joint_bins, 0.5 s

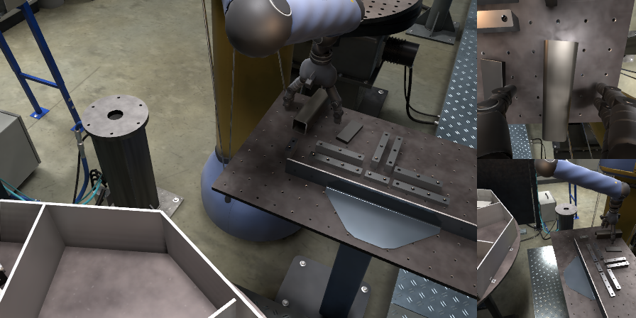R joints 74 8 -124 127 -69 -34 -12, 331 22 19, -1 0 -100, -78 -62 0, 147, tips 0 -86 177, 15 84 179, -15 84 179. Torso joints 869. Camera 1280 -555 904, -66 23 -72, 32 95 1

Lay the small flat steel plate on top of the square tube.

148 124 145 131 120 155 142 188 128 136 128 128 116 128 128 114 128 128
